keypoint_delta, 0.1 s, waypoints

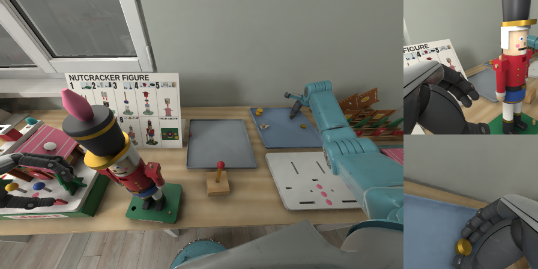R 488 464 560, -1 100 0, 60 0 80, 27, tips 15 26 124, 24 67 125, 7 68 125. L -301 282 103, 67 74 -7, -38 26 -89, 36, tips 15 -22 124, 24 -72 125, 6 -72 126. Base. Head -16 48. Camera 483, 0 74 67, 100 0 0

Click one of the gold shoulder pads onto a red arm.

R498503499510500509498499494t500505500i500495500m500495500 L501499500499500500500500500t500500500i500500500m500500500 B500499500 E503498
